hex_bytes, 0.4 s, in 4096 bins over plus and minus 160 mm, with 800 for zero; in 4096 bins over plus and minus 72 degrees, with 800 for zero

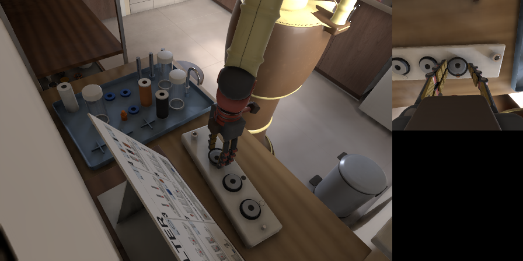R 120 642 448, 0 100 0, -48 0 88, 57. Base. Camera 720, 6 77 64, 100 -8 0

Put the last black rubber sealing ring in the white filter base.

7FD7FC8208008008009BB800800800
